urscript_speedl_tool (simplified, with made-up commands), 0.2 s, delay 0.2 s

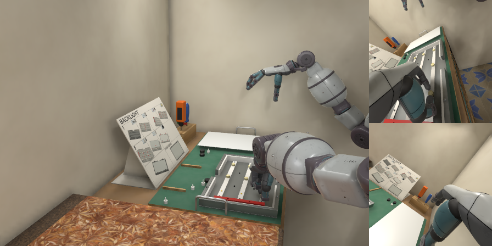R 381 324 1640, -37 93 9, -90 -38 20, 119, tips 21 -14 152, 30 130 154, 6 130 155. L 260 575 1055, 0 100 0, 9 0 -100, 8, tips 24 -38 133, 26 -77 135, 8 -55 84. Base. Camera 599, 0 28 96, 100 1 0

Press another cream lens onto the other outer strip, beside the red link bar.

right: speedl(in_tool([0.000, 0.000, 0.000, 0.00, 0.00, 0.00]), a=5)
right: rq_move(0)
right: set_thumb([0.000, 0.000, 0.000])
right: set_index([0.000, 0.000, 0.000])
right: set_middle([0.000, 0.000, 0.000])
left: speedl(in_tool([0.009, -0.112, -0.117, -0.06, -0.06, -0.40]), a=5)
left: rq_move(240)
left: set_thumb([0.000, 0.000, 0.000])
left: set_index([0.000, 0.000, 0.000])
left: set_middle([0.000, 0.003, 0.006])
set_base([0.000, 0.000, 0.00])
